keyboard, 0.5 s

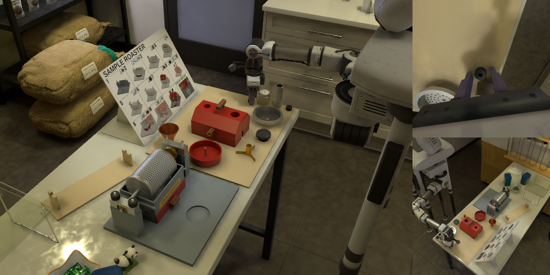R 183 923 1424, 0 100 0, 6 0 100, 38. Base. Camera 947, 0 62 79, 100 0 0

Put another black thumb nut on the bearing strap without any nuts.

> r3 x38
